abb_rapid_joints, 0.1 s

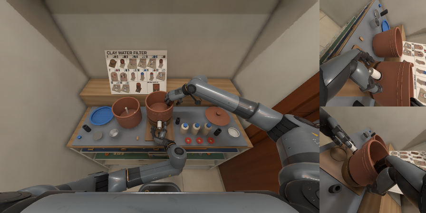R joints 47 53 -53 103 84 -53 -47, 588 -88 191, 26 0 -97, 0 100 0, 36, tips 17 20 123, 26 73 125, 6 74 124, -15 73 121. L joints 14 9 -75 84 -48 -99 -128, 459 3 127, 100 0 0, 0 -75 66, 75, tips 17 -1 124, 28 -92 125, 6 -92 125, -13 -40 66. Torso joints 760. Base. Head 0 50. Camera 127 0 711, 64 0 -77, 0 -100 0
T_ROB_R: MoveAbsJ [47.0,53.3,-52.6,102.9,83.6,-53.4,-47.1], vmax, fine, tool0;
T_ROB_R: g_MoveTo 36.5;
T_ROB_R: Set_thumb [16.5,20.5,123.4];
T_ROB_R: Set_index [25.9,73.3,124.9];
T_ROB_R: Set_middle [5.6,73.6,124.3];
T_ROB_R: Set_ring [-15.0,73.4,120.6];
T_ROB_L: MoveAbsJ [14.0,8.9,-75.4,84.5,-48.0,-99.5,-128.3], vmax, fine, tool0;
T_ROB_L: g_MoveTo 74.7;
T_ROB_L: Set_thumb [17.0,-1.1,123.6];
T_ROB_L: Set_index [27.7,-92.3,124.9];
T_ROB_L: Set_middle [5.6,-92.4,124.7];
T_ROB_L: Set_ring [-13.1,-40.4,66.5];
Set_torso [760.2];
Set_base [0.0,0.0,0.0];
Set_head [0.0,50.0];

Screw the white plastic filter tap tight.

T_ROB_R: MoveAbsJ [47.1,53.2,-52.6,102.9,83.6,-53.4,-47.0], vmax, fine, tool0;
T_ROB_R: g_MoveTo 36.6;
T_ROB_R: Set_thumb [16.6,20.6,123.5];
T_ROB_R: Set_index [26.2,73.5,124.9];
T_ROB_R: Set_middle [5.6,74.4,124.0];
T_ROB_R: Set_ring [-15.3,73.2,120.7];
T_ROB_L: MoveAbsJ [10.1,12.5,-72.1,93.5,-45.0,-90.2,-118.3], vmax, fine, tool0;
T_ROB_L: Set_thumb [16.9,-1.4,123.6];
T_ROB_L: Set_index [27.3,-92.5,124.9];
T_ROB_L: Set_middle [5.6,-92.6,124.7];
T_ROB_L: Set_ring [-13.3,-40.1,66.3];
Set_head [0.2,50.0];
